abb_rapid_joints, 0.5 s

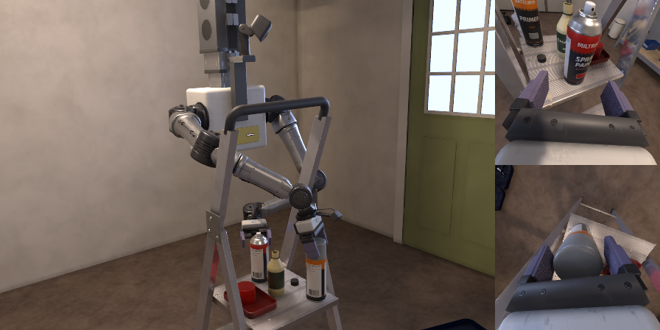R joints 84 17 -116 64 -90 45 21, 671 -98 895, 27 15 -95, 50 -87 0, 82. L joints 34 11 -101 96 -46 -66 -86, 369 -123 821, 84 -47 -25, -49 -87 0, 88. Torso joints 641. Base. Camera 1568 -939 1465, -81 54 -23, 56 83 -4
T_ROB_R: MoveAbsJ [84.1,16.7,-116.5,64.1,-90.0,45.2,21.4], vmax, fine, tool0;
T_ROB_R: g_MoveTo 81.5;
T_ROB_L: MoveAbsJ [33.8,10.9,-100.9,96.4,-46.5,-65.9,-86.1], vmax, fine, tool0;
T_ROB_L: g_MoveTo 88.2;
Set_torso [641.4];
Set_base [0.0,0.0,0.0];

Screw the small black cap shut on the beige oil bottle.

T_ROB_R: MoveAbsJ [87.1,19.5,-115.0,68.5,-88.3,47.6,16.5], vmax, fine, tool0;
T_ROB_R: g_MoveTo 76.5;
T_ROB_L: MoveAbsJ [33.7,10.9,-100.9,96.4,-46.5,-65.9,-86.1], vmax, fine, tool0;
